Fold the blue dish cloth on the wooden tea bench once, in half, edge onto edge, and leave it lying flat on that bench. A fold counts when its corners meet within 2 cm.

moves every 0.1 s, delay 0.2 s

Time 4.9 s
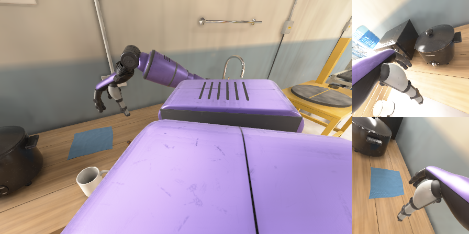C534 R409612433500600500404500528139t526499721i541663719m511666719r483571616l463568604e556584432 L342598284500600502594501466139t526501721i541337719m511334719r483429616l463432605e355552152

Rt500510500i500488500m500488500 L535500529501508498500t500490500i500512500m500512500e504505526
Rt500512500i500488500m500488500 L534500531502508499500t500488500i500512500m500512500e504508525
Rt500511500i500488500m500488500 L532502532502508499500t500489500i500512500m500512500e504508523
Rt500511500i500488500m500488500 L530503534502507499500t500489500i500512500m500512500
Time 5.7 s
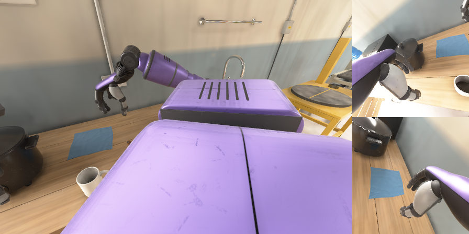C534 R408612433500600500404500528088t526518718i541631719m511635719r483571616l463568604e556584432 L371600312504600503583499445088t526482718i541369719m511365719r483429616l463432605e359552176

Rt500511500i500496500m500495500 L521508539504507499500t500489500i500504500m500505500e508507522
Rt500511500m500496500 L518507537504507500500t500489500m500504500e506493515
Rt500512500 L515507533505506500500t500488500e505480510
Rt500503500i500498500m500497500 L510504526505505500500t500497500i500502500m500503500l500500499e503480504
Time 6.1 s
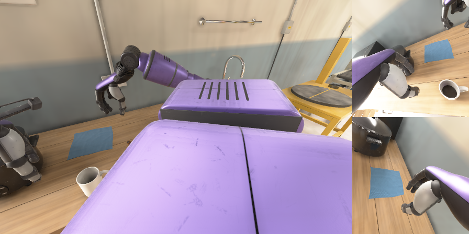C534 R408612433500600500404500528064t526532718i541622719m511623719r483571616l463568604e556585432 L380604330506600504576498435064t526468718i541378719m511377719r483429616l463432605e364553189

Rt500510498i500494499m500494498r500500496l500501496 L507503519505503500500t500490498i500506499m500506498r500500496l500499496e502484501
R501500498t500503500i500499500m500499500r499500500l500501500 L504502511504501500500t500498500i500501500m500501500r499500500l501500500e500493498
Rt500510498i500497499m500497499r500500497l500501498 Lt500491498i500503499m500502499r500500498l501500498
Rt500499501i500504501m500504501r500500502l501499502 L501499499503500500500t500501501i500497501m500496501r500500502l500500502
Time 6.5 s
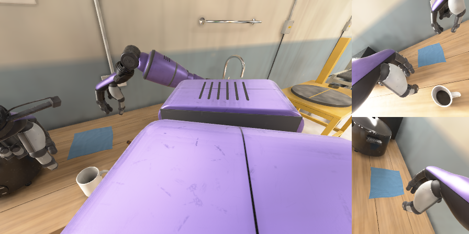C534 R408612433500600500404500528049t527542717i541618719m511618718r483571613l463569602e556585432 L384607341507600505571499430049t527458717i541382719m511382718r483429614l462431602e367542196

Ll500500501
hold
Rr500500501 Lt500501500i500499500
R502498498
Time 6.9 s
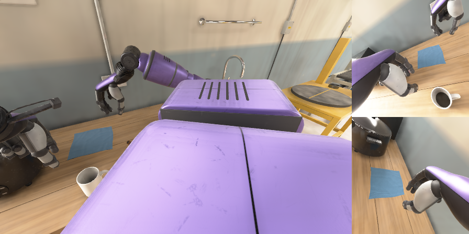C534 R408613433500600500404500528051t526544718i541621720m511621719r483570615l463568604e556585432 L384607341507599508571501429051t527457718i541380720m511379719r483430615l462432604e367540195

R503498497 L501498499
R503498497
hold
hold
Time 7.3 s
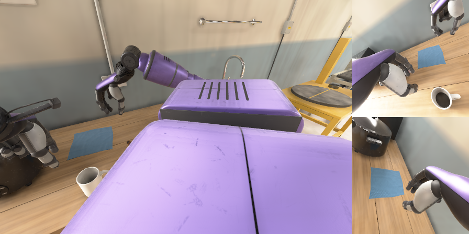C534 R409612432500600500404500528052t526543718i541621720m511621719r483570615l463568604e556585432 L384606341507599508571501430052t526457717i541379720m511379719r483430615l463432604e367541195

hold
hold
R502499498500500500500
R501499498500501500500
